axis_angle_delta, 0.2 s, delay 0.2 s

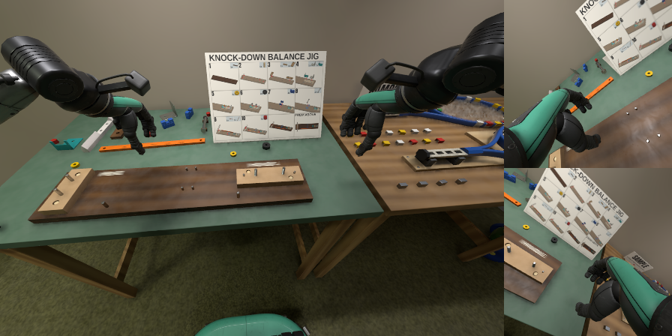R 451 -269 185, 1 0 -100, 100 -1 1, 52, tips 15 13 124, 21 80 125, 4 80 125, -12 81 122, -28 83 110. L 529 222 153, 0 0 -100, -100 0 0, 52, tips 15 -13 125, 24 -80 126, 6 -81 125, -10 -40 66, -21 -39 60. Base. Head -5 38. Camera 144 -10 432, 69 -7 -72, -9 -100 1

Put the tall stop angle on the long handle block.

right position: 0.2 0.2 0.0; rotation: -0.70 0.72 -0.01 0.2; gripper: 5.2; thumb: 0.0 0.0 0.0; index: 0.0 0.0 0.0; middle: 0.0 0.0 0.0; ring: 0.0 0.0 0.0; little: 0.0 0.0 0.0
left position: 0.2 0.2 -0.1; rotation: -0.68 0.73 -0.02 0.2; gripper: 5.2; thumb: 0.0 0.0 0.0; index: 0.0 0.0 0.0; middle: 0.1 0.0 0.0; ring: 0.0 0.0 -0.1; little: 0.0 0.0 -0.1
base: 5.4 4.2 0.0
head: 0.2 0.1
